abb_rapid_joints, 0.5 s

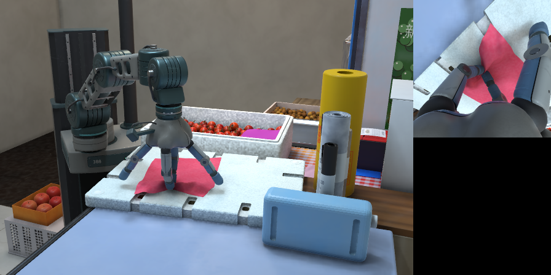R joints 14 -28 46 44 7 90 -144, 709 71 50, 1 0 -100, -87 49 -1, 0, tips 0 -7 158, 115 0 146, 0 11 158, -115 0 146. Torso joints 481. Camera 1671 -240 501, -87 37 -32, 39 92 1
MoveAbsJ [13.6,-27.6,45.6,44.4,7.1,89.6,-143.5], vmax, fine, tool0;
g_MoveTo 0.0;
Set_thumb [0.0,-6.7,158.4];
Set_index [114.6,0.0,145.6];
Set_middle [0.0,11.2,157.8];
Set_ring [-114.7,0.0,145.6];
Set_torso [480.8];

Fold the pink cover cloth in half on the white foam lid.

MoveAbsJ [-7.1,-14.4,22.6,72.8,40.1,70.3,-168.6], vmax, fine, tool0;
g_MoveTo 0.5;
Set_thumb [0.0,17.1,142.5];
Set_index [101.5,0.0,154.0];
Set_middle [0.0,-22.6,133.8];
Set_ring [-101.6,0.0,154.0];
Set_torso [482.0];
